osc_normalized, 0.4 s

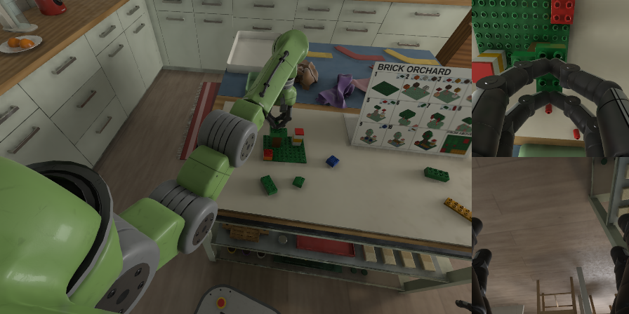R 306 -528 824, 3 -21 -98, 99 12 0, 126, tips 18 -74 147, 18 74 147, -18 74 147, -18 -74 147. L 667 125 993, -1 0 -100, -33 94 0, 0, tips 19 4 146, 18 -7 147, -18 -6 146, -18 5 146. Base. Head 24 52. Camera 103 29 1509, 56 25 -79, 40 -92 0

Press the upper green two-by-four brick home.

[-0.002, 0.000, 0.001, 0.000, 0.000, 0.000, -1.00, 0.000, 0.000, 0.000, 0.000, 0.000, 0.000, 0.000, 0.000, 0.000, 0.000, 0.000, 0.000, -0.008, 0.000, -0.071, 0.000, 0.000, 0.000, 1.00, 0.000, 0.000, 0.000, 0.000, 0.000, 0.000, 0.000, 0.000, 0.000, 0.000, 0.000, 0.000, 0.000, 0.000, 0.000, 0.000, 0.000]
